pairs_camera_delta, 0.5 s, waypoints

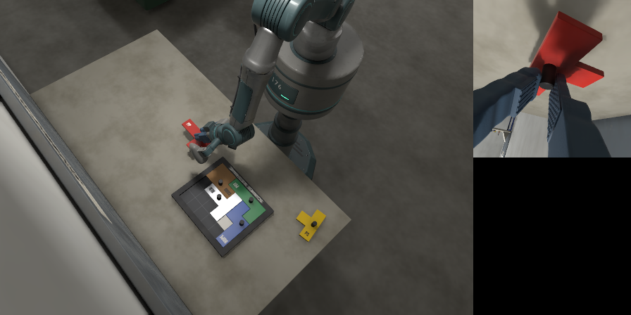R -135 -77 1167, -56 0 83, -61 67 -41, 14. Base. Camera 1103, 7 -45 -89

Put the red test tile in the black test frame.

position x=+3 y=+38 z=-37 rotation rx=+2.2 ry=-14.8 rz=-29.6 grip=-14
